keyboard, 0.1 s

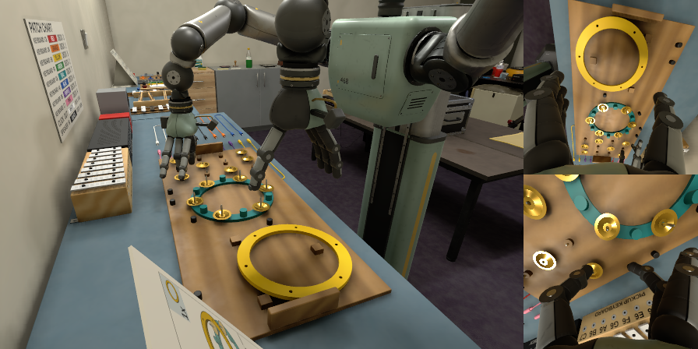R -208 338 773, 0 100 -4, -13 -4 -99, 53, tips 0 -36 145, 23 99 132, 0 35 147, -23 103 129. L 57 226 477, 0 100 0, -90 0 -43, 126, tips 0 76 145, 23 -74 147, 0 -74 147, -23 -74 147. Base. Camera 1239, 0 43 90, 100 0 0

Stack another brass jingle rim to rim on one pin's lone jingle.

R> a9 f3 w13 e1
